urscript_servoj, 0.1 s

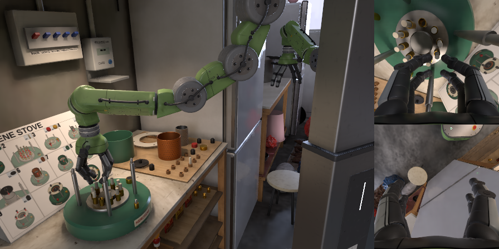R joints 14 -20 86 52 107 162 3, 466 -294 271, 0 0 -100, 0 100 0, 126, tips 18 -74 147, 18 74 147, -18 74 147, -18 -74 147. L joints 73 21 26 49 140 119 -46, 234 692 109, 0 0 -100, 38 93 0, 17, tips 18 16 147, 18 -17 146, -18 -16 146, -18 16 147. Torso joints 799. Base. Camera -591 726 542, 87 -37 -33, -41 -91 -4
servoj([0.2505, -0.3560, 1.5080, 0.9018, 1.8697, 2.8356, 0.0484]) # right
rq_move(0) # right
set_thumb([0.018, -0.074, 0.147]) # right
set_index([0.018, 0.074, 0.147]) # right
set_middle([-0.018, 0.074, 0.147]) # right
set_ring([-0.018, -0.074, 0.147]) # right
servoj([1.2722, 0.3667, 0.4621, 0.8599, 2.4388, 2.0809, -0.7959]) # left
rq_move(221) # left
set_thumb([0.018, 0.016, 0.147]) # left
set_index([0.018, -0.017, 0.146]) # left
set_middle([-0.018, -0.016, 0.146]) # left
set_ring([-0.018, 0.016, 0.147]) # left
set_torso([0.799])
set_base([0.000, 0.000, 0.0000])

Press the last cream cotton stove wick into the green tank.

servoj([1.2725, 0.3534, 0.5168, 0.8692, 2.3921, 2.1607, -0.8422]) # left
set_thumb([0.018, 0.016, 0.146]) # left
